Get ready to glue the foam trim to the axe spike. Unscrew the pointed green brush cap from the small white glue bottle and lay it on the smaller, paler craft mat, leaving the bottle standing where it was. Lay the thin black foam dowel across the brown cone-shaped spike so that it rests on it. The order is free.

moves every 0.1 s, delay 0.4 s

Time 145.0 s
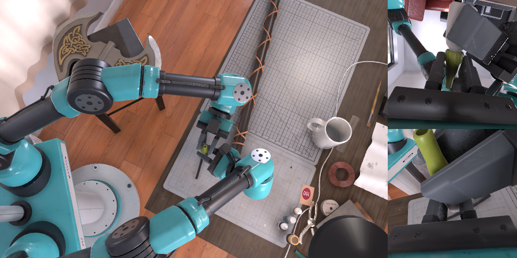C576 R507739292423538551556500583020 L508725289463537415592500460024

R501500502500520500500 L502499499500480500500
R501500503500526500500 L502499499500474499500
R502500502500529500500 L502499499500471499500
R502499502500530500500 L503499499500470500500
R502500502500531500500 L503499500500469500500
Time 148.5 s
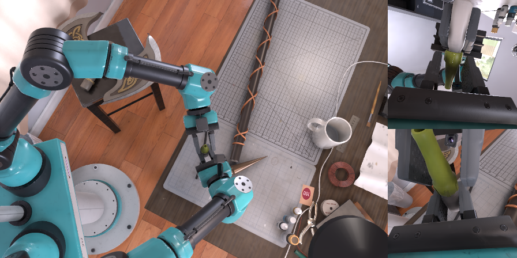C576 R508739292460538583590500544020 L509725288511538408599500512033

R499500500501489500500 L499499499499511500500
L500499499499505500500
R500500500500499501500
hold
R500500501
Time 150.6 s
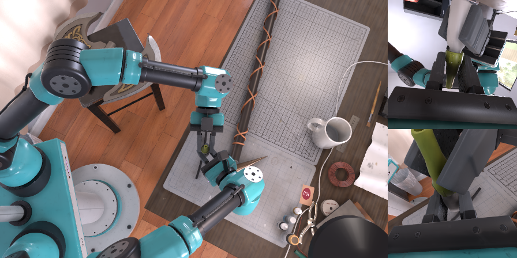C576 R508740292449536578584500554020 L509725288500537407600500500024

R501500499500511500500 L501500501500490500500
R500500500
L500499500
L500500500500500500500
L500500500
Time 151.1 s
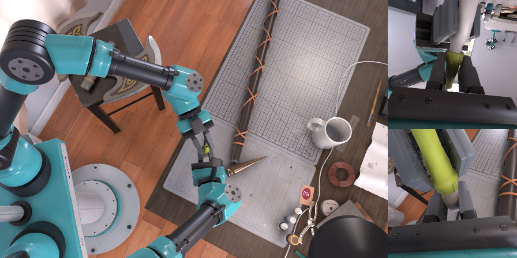C576 R509740293491537592600500510020 L510724289542537417589500545024

L500498500
L500494500
L500488500
L500482500
L500477500
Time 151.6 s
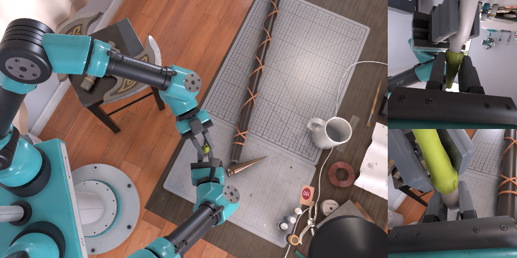C576 R509740293493537593600500508020 L510724289544538418588500547024

L500474500
L498474504
L495475510
R504500499 L490481522504502502500
R511500496 L484492535511506506500
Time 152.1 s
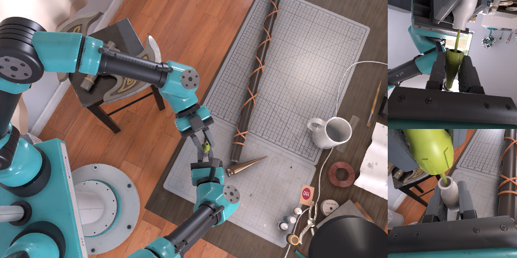C576 R509740293493537593600500508020 L510715289544538418588500547024

R524500496500503500500 L487502541518509508500
R541501501500509500500 L497506539524512510500
R553504509500513500500 L506509535527513510500
R555505519500516500500 L511510530528513509500
R555505526500517500500 L513510529528513507500
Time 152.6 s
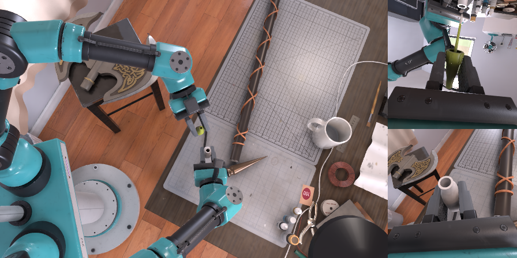C576 R513740292493537593600500507020 L505705300537549421591500542024

R556506528500517499500 L514510527528513506500
R557506528500517499500 L516509527529513505500
R555505527500517500500 L516508527529513503500
R555506527500517500500 L517508528529514501500
R555506527501518499500 L518508529529514500500
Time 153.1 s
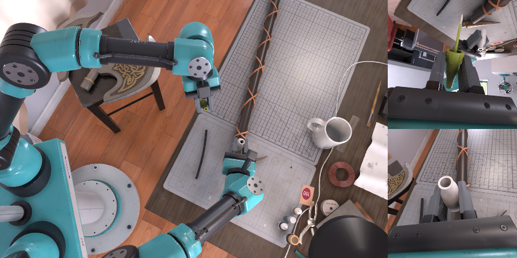C576 R542742300517538591598500482020 L509710319510586450598499518024

R552508527501517499500 L520508531528513499500
R548510524500516499500 L522507533527512497500
R540516520500515499500 L520507528522510497500
R530523517501516499500 L514505519514507498500
R524529513501516500500 L509504513509505498500
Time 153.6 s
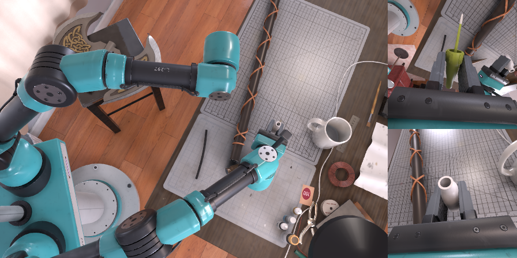C576 R574746316546538581587500451020 L519714337500600505600500491024

R515529509500514499500 L505503506
R508526506500511499500
R504519503500507499500 L500500500
R502515501500504500500
R501507500
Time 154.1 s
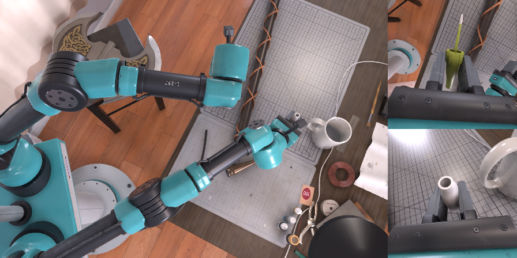C576 R590757323564538567572500431020 L526716346506596528598500479024

R500505500
hold
hold
R500500500500500500524
hold
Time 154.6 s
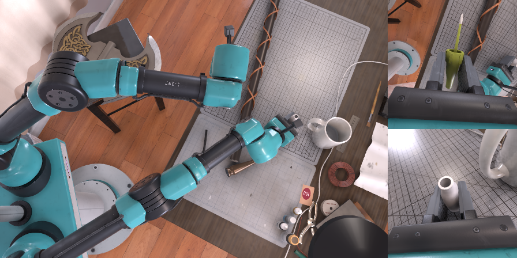C576 R591765324570538561565500424020 L526716347506596529598500479024

hold
hold
hold
hold
hold
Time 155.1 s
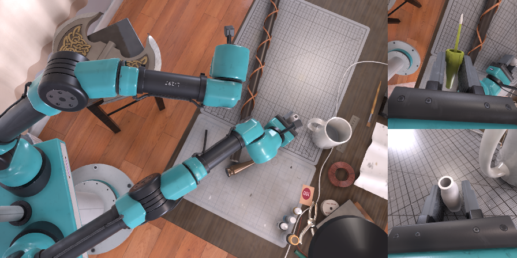C576 R591766324570537561565500424035 L526716347506596528598500479024

R499499500
R497498498
R492493494499497502500
R486488488497495504500
R478478482494491505500
R470469477492488507500
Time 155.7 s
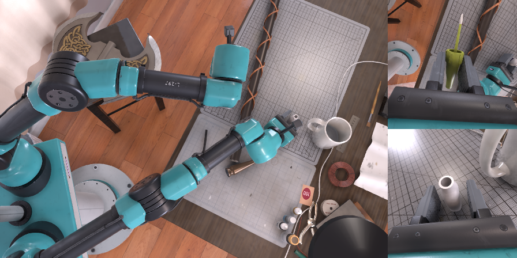C576 R591766324570538561566500424044 L526716347506596528598500479024

R468461474493488507500
R467459474494489505500
R462464475496490504500
R455472477496490503500
R449482478496490503500
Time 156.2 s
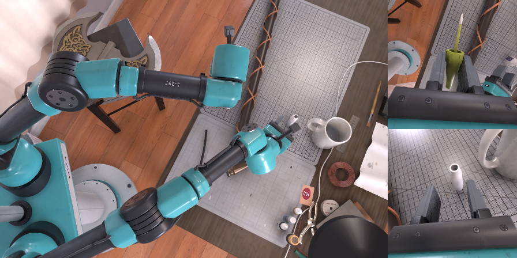C576 R578752314556550567577500436044 L526716347506596528598500479024

R446492480496491503500
R444499481496491503500
R443502482496490502500
R443504483496490502500
R442505483496491502500
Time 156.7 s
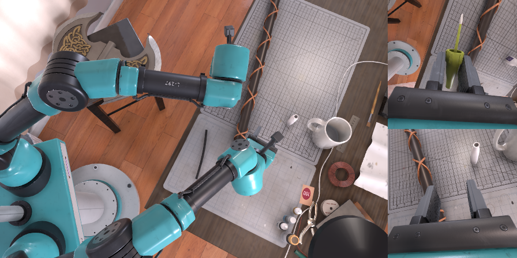C576 R556739303542556571586500449044 L526716347506596528598500479024

R444507483496491502500
R445509484496490502500
R459516491497492502500
R476522499497494502500
R490521502498496501500
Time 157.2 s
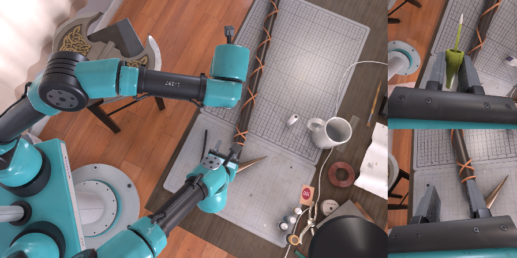C576 R524741293529563572593499464044 L526716347506596528598500479024

R497513503499497500500
R500507502
hold
hold
R499506500499500501486
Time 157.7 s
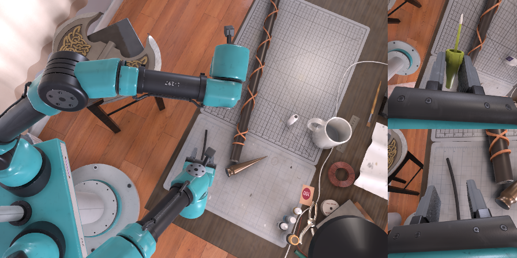C576 R509749290519566572597500474044 L526716347506596529598500479024

R499514499497500501500
R499525499494501502500
R499532499492501502500
R499529500494501501500
R499522500
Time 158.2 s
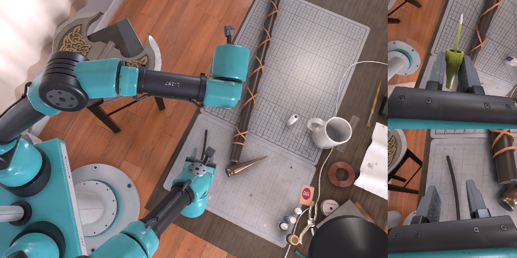C576 R509752290518568571597500475038 L526716347506596528598500479024

R499514499
R500508499
R500504500
hold
hold
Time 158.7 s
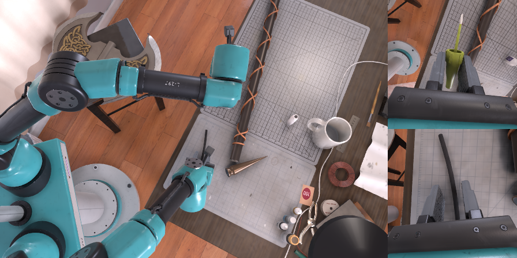C576 R508766290518574565597500474030 L526716346506596528598500479024

R500502500499500500476
hold
R501502500500500500500
hold
hold
hold
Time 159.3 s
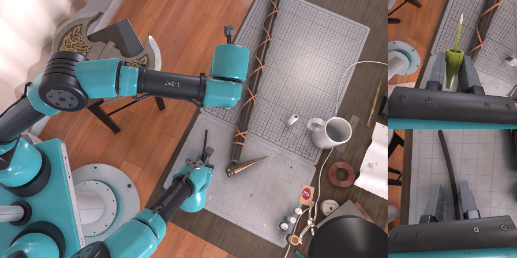C576 R508767290517574564597500474021 L526716347506596528598500479024

R501499500 L499502496
R501495500500500500497 L496505490
R501484501 L491511478
R501470500501499499500 L486517465
R510463497502497499500 L482521456
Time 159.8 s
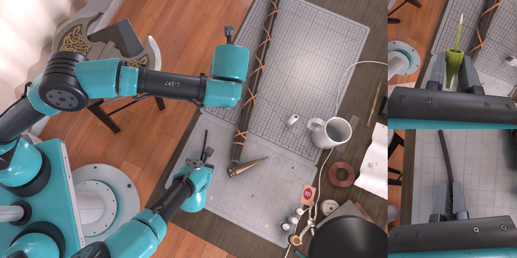C576 R508767290517574565597500474007 L526716346506596528598500479024

R526464492504495499500 L480524452
R541474488505494499500 L480525451
R549486486506493499500 L480524451
R552497485506492499500 L481526452
R553501484506493499500 L482529452
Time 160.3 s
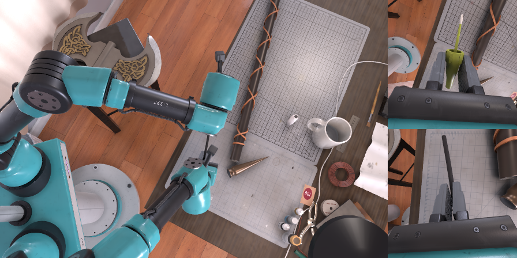C576 R512754289516573567597500477006 L519725329507595529598500479024

R546506486505495499500 L486533456
R535512489504496499500 L491539459
R524514493503497499500 L497540467
R514511496 L501537478
R506506499501500500500 L503527487
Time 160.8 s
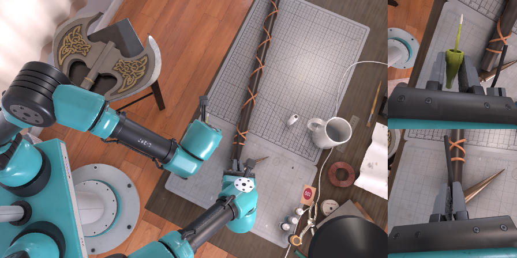C576 R539749281507565576600500490006 L508740303507595529598500479024

L503519493
L502510497
R500500500
hold
hold
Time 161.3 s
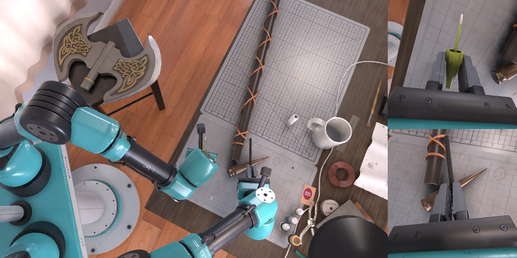C576 R548754278505562578600500494006 L508758289506596529598500479024

R501505500 L501503500
R502511500 L501507499
R503515499 L502513499
R503515499 L502515500
R502513500 L502515500
R500508501 L502511500
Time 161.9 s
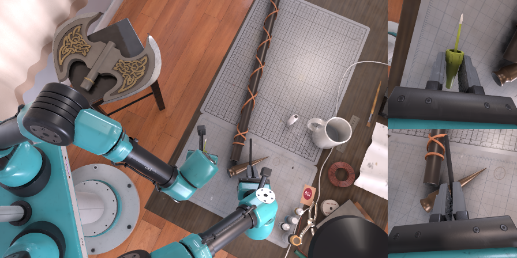C576 R548755278505562578600500494006 L508760289506596529598500479024

R500503500 L501508500
L501505500
hold
R500500500
hold
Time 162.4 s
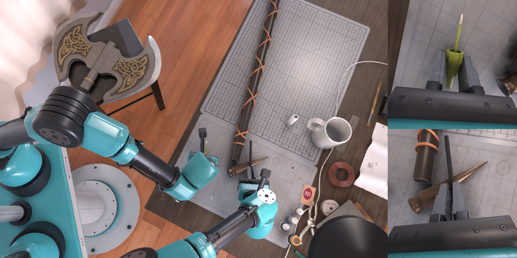C576 R549762278505562578600500493006 L509767289506596529598500479024

hold
R500500500500500500515 L500501500500500500516
hold
hold
hold
R500499499 L499499500
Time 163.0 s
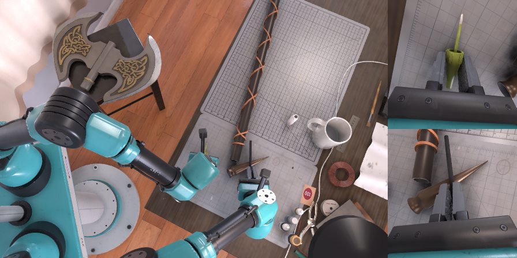C576 R549762278505562578600500493012 L509768289506596529598500479028

R500495499 L499495500
R500488497 L500487500
R499480496 L500479500
R496470492 L498468502
R492460487 L494457506502500500500
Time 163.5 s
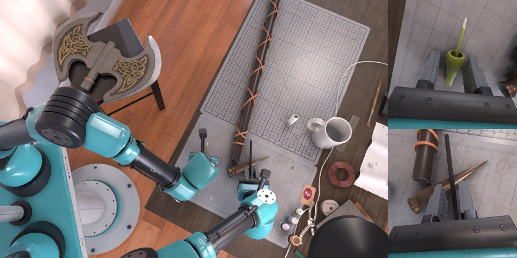C576 R549762277505562578600500493021 L509768289506596529598500479040

R488454482 L488452512504500499500
R484456478 L482455519506500499500
R481460477 L478461524507500499500
R480464477 L476465524507500499500
R483471482 L479472521505499499500
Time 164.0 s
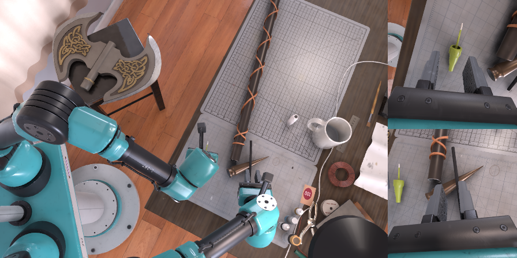C576 R547746273505562578600500493021 L507751291507595531598500479040

R489481488 L487482514503500499500
R494489493 L492491508502500500500
L497497503
hold
hold
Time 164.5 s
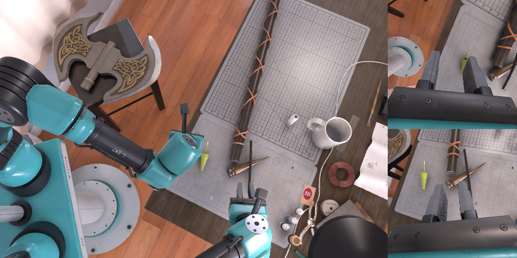C576 R537727262505562578600500493021 L496732302509591540598500479040

R500500500
hold
hold
hold
hold
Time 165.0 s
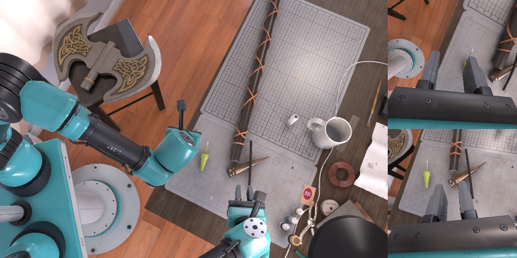C576 R536725260505562578600500493021 L495731304509591542598500479040

hold
hold
hold
hold
hold
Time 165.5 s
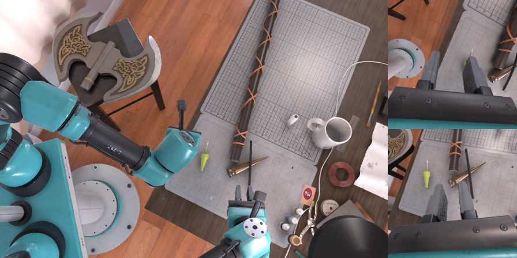C576 R536725260505562578600500493021 L495731304509591542598500479040

done
